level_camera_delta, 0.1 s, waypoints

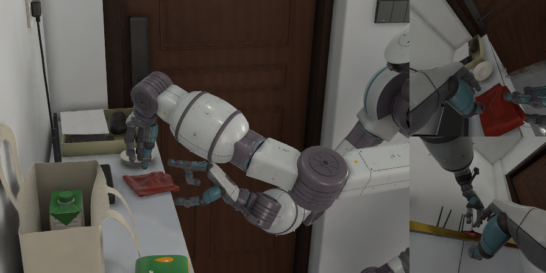R -64 722 1429, -98 17 -5, -18 -94 31, 55, tips 21 13 153, 22 122 155, 8 54 93. L -166 652 1448, -6 100 -4, 44 -1 -90, 34, tips 21 -31 153, 30 -85 155, 6 -85 154. Camera 1679, 1 37 93, 100 -1 0

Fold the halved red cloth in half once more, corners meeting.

R500500500500499499494t500506500i500502500m500500500 L501500500t500500500i500499500m500500500
